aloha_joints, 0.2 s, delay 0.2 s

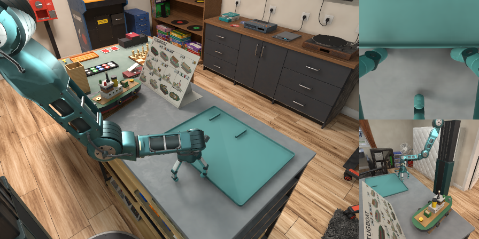R joints 28 15 70 40 -83 90, 451 -115 861, 0 0 -100, -52 -85 0, 103, tips 0 -60 152, 52 30 152, -52 30 152. Torso joints 838. Base. Camera 42 -527 1586, 52 58 -63, 75 -67 0
[0.482, 0.257, 1.217, 0.701, -1.455, 1.565, 0.70, 0.000, -0.060, 0.152, 0.052, 0.030, 0.152, -0.052, 0.030, 0.152, 0.838, 0.000, 0.000, 0.000]

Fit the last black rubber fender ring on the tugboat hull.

[0.462, 0.314, 1.128, 0.707, -1.415, 1.558, 0.71, 0.000, -0.061, 0.153, 0.052, 0.031, 0.152, -0.051, 0.030, 0.152, 0.838, 0.000, 0.000, 0.000]
